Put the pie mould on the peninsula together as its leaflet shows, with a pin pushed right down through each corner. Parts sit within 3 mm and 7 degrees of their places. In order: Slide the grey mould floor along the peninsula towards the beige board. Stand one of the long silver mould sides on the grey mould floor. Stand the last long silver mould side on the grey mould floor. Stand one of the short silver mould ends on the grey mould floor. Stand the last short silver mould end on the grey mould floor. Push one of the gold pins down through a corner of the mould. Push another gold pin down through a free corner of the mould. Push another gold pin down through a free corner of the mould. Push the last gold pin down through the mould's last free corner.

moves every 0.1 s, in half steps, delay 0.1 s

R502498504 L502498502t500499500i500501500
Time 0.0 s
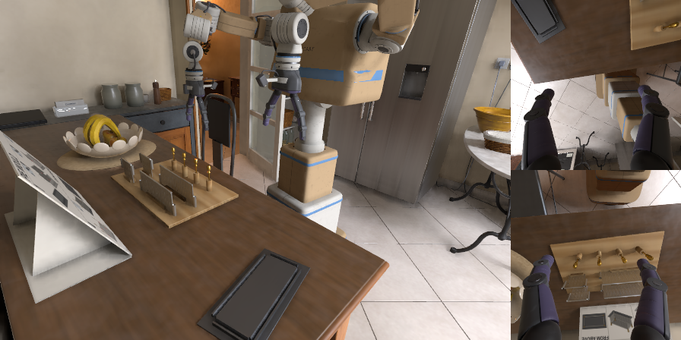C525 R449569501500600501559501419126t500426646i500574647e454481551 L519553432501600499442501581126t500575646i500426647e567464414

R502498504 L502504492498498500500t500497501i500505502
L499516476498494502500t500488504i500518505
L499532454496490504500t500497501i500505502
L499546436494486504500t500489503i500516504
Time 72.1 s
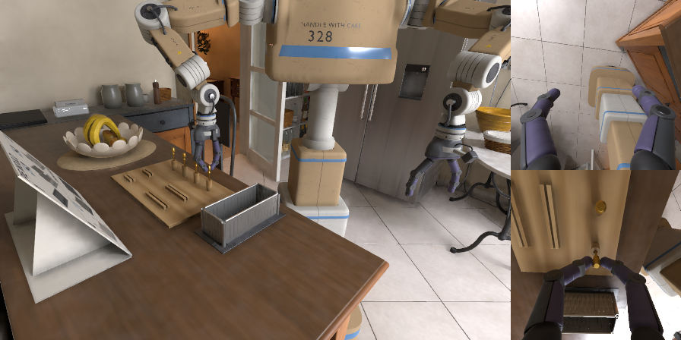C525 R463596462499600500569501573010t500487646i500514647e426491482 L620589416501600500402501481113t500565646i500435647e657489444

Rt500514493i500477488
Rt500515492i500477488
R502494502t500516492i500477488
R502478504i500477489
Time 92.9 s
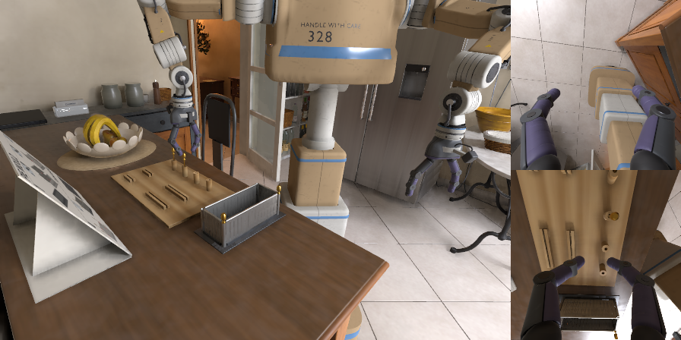C525 R443585475499600500569501573034t500475646i500525646e421476503 L620589416501600500402501481113t500565646i500435647e657489444

R472506579
R483518548
R490520522
R498512508
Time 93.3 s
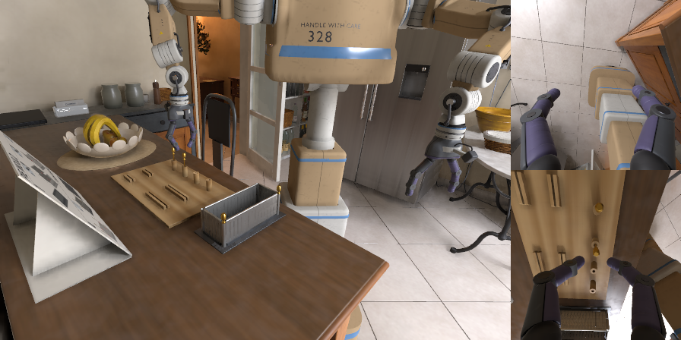C525 R437588489499600500569501573033t500475646i500525646e422471515 L620589416501600500402501481113t500565646i500435647e657489444

R500502504
hold
hold
hold
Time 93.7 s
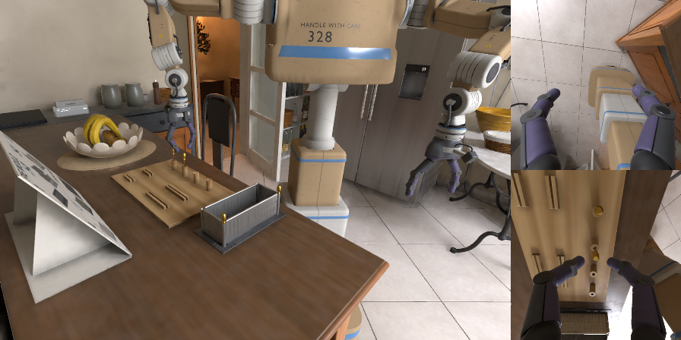C525 R437589489499600500569501573033t500475646i500525646e422471515 L620589416501600500402501481113t500565646i500435647e657489443

hold
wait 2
R502498498
hold
hold
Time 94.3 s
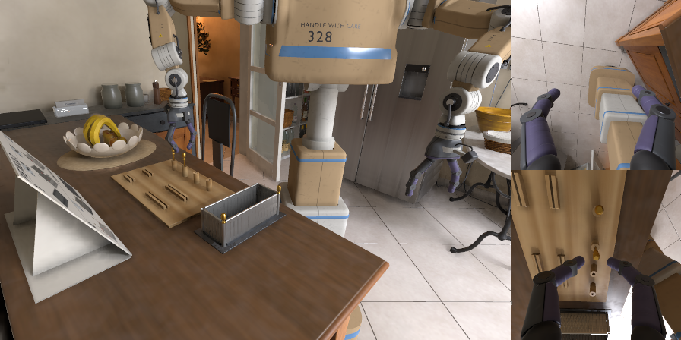C525 R437589489499600500569501573033t500475646i500525646e422471514 L620589416501600500402501481113t500565646i500435647e657489443

R502498502t500502500i500499500
R502508502t500505500i500496500
R502518502500500502500t500505500
R502524502t500505500i500496500
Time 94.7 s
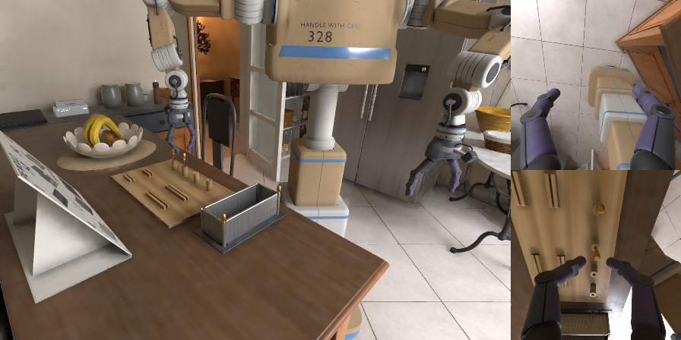C525 R437591489499600500569501573028t500478646i500523646e422472513 L620589416501600500402501481113t500565646i500435647e657489443

R502522502t500505500i500496500
R502514502t500505500i500496500e497510474
R502506502t500505500i500496500e498504480
R504502502t500505500i500496500
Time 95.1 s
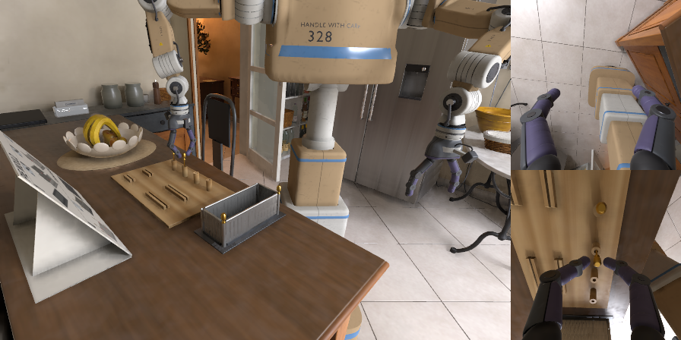C525 R437595488499600500569501573018t500484646i500518646e421475508 L620588416501600500402501481113t500565646i500435647e657489444

Rt500505500i500496500
Rt500505500i500496500
Rt500503500i500495500
Rt500505497i500492497
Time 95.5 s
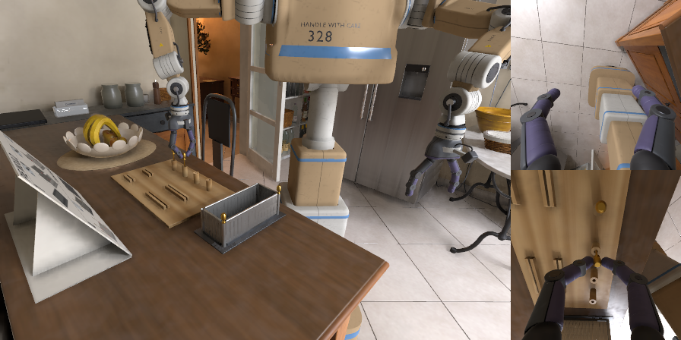C525 R437596488499600500569501573010t500489647i500516647e421475507 L620589416501600500402501481113t500565646i500435647e657489444

Rt500511494i500483492
Rt500516491i500477488
R502494502
R502480502t500516493
